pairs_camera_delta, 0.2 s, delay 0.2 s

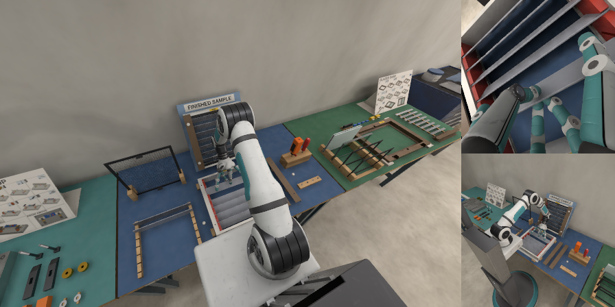R -3 165 989, 24 93 27, -32 -18 93, 0, tips 0 -6 146, 89 -29 145, 6 7 147, -5 7 147, -89 -29 145. Base. Camera 922, 0 -64 -77

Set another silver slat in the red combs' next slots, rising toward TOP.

position x=+0 y=+2 z=+0 rotation rx=+0.0 ry=+0.1 rz=-0.7 grip=+11 thumb thumb_x=+3 thumb_y=+19 thumb_z=-12 index index_x=+0 index_y=+0 index_z=+0 middle middle_x=-14 middle_y=-15 middle_z=-14 ring ring_x=+13 ring_y=-22 ring_z=-19 little little_x=+0 little_y=+0 little_z=+0 | base forward=+0 left=+0 turn_left=+0.0
